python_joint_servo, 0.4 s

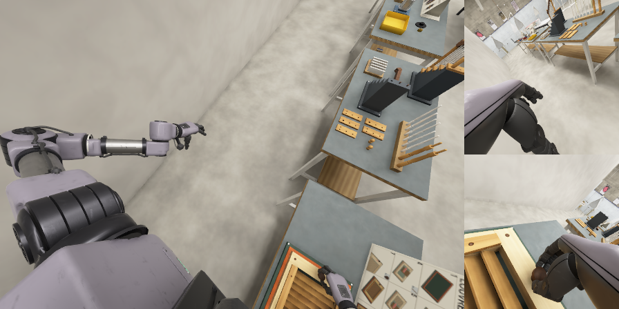R joints -21 38 89 72 -42 -57, 311 -431 60, 0 1 -100, 80 59 1, 22, tips 14 28 124, 22 65 126, 5 65 125, -12 43 56, -28 40 51. L joints -44 71 121 14 -35 59, 361 438 260, 0 0 -100, -100 0 0, 96, tips 15 12 123, 26 -105 124, 5 -106 125, -16 -106 122, -40 -102 103. Torso joints 743. Base. Camera 204 40 954, 30 27 -92, 67 -74 0
right.servo_j([-0.363, 0.661, 1.553, 1.252, -0.740, -0.993])
right.gripper.move(0.022)
right.move_thumb(0.014, 0.028, 0.124)
right.move_index(0.022, 0.065, 0.126)
right.move_middle(0.005, 0.065, 0.125)
right.move_ring(-0.012, 0.043, 0.056)
right.move_little(-0.028, 0.040, 0.051)
left.servo_j([-0.773, 1.239, 2.120, 0.253, -0.613, 1.028])
left.gripper.move(0.096)
left.move_thumb(0.015, 0.012, 0.123)
left.move_index(0.026, -0.105, 0.124)
left.move_middle(0.005, -0.106, 0.125)
left.move_ring(-0.016, -0.106, 0.122)
left.move_little(-0.040, -0.102, 0.103)
torso.move(0.743)
base.move(0.000, 0.000, 0.000)

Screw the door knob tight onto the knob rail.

right.servo_j([-0.461, 0.460, 1.627, 0.367, -0.509, 0.143])
right.gripper.move(0.007)
right.move_thumb(0.017, 0.049, 0.117)
right.move_index(0.021, 0.052, 0.122)
right.move_middle(0.005, 0.055, 0.121)
right.move_ring(-0.012, 0.042, 0.056)
right.move_little(-0.027, 0.039, 0.052)
left.servo_j([-0.761, 1.223, 2.124, 0.265, -0.626, 1.002])
